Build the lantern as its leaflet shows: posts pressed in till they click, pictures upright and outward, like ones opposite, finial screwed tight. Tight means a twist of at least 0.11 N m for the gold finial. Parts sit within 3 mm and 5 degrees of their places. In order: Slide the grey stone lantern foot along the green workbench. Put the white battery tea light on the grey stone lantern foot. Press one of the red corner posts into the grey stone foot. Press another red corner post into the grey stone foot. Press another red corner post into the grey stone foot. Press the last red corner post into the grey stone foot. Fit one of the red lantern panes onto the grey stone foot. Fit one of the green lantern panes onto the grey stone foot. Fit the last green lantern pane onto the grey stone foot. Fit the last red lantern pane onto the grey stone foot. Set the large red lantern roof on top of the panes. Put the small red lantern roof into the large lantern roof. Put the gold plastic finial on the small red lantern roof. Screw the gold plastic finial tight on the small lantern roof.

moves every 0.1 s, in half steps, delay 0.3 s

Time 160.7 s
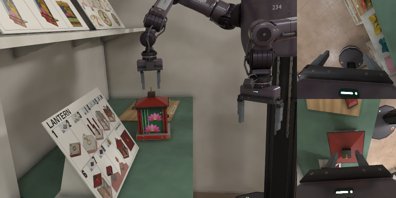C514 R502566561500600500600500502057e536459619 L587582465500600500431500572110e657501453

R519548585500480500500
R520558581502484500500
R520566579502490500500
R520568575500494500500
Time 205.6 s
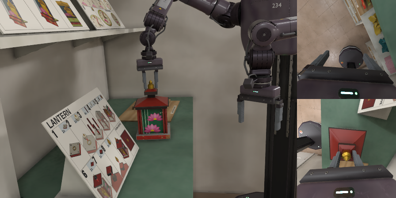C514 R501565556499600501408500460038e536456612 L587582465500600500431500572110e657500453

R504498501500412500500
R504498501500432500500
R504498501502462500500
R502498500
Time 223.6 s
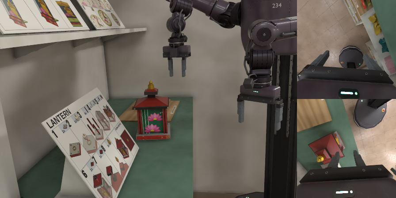C514 R531553552499600500592501460045e537458622 L587582465500600500431500572110e657500453

hold
hold
hold
hold
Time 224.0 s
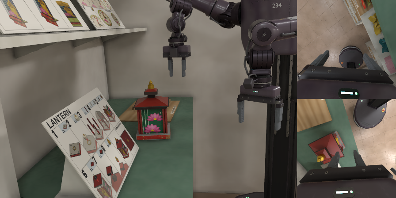C514 R531553551499600500592501460045e537458622 L587582465500600500431500572110e657500453

hold
hold
hold
hold
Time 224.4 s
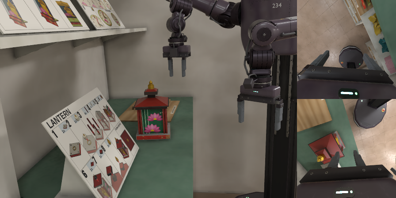C514 R531553551499600500592501460045e537458622 L587582465500600500431500572110e657500453

done
